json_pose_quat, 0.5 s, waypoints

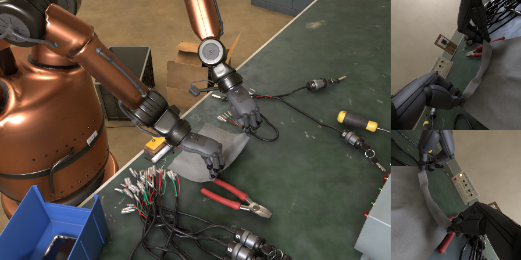R 573 112 53, 26 -1 -97, 91 35 24, 0, tips 11 34 106, 15 43 106, 3 42 106, -11 38 102. L 570 262 56, 26 1 -97, -90 36 -24, 0, tips 11 -32 105, 14 -43 105, 4 -41 106, -10 -38 102. Camera 933 -371 755, -47 55 -69, 79 61 -5
{"right": {"position": [0.573, 0.112, 0.053], "rotation": [0.108, 0.565, 0.815, 0.070], "gripper": 0.000, "thumb": [0.011, 0.034, 0.106], "index": [0.015, 0.043, 0.106], "middle": [0.003, 0.042, 0.106], "ring": [-0.011, 0.038, 0.102]}, "left": {"position": [0.570, 0.262, 0.056], "rotation": [0.110, -0.561, 0.817, -0.070], "gripper": 0.000, "thumb": [0.011, -0.032, 0.105], "index": [0.014, -0.043, 0.105], "middle": [0.004, -0.041, 0.106], "ring": [-0.010, -0.038, 0.102]}}

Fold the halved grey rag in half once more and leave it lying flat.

{"right": {"position": [0.591, 0.119, 0.036], "rotation": [0.154, 0.560, 0.807, 0.105], "gripper": 0.001, "thumb": [0.014, 0.058, 0.097], "index": [0.016, 0.029, 0.100], "middle": [0.004, 0.035, 0.103]}, "left": {"position": [0.589, 0.268, 0.040], "rotation": [0.158, -0.557, 0.808, -0.106], "thumb": [0.015, -0.052, 0.097], "index": [0.016, -0.032, 0.101], "middle": [0.004, -0.036, 0.103]}}
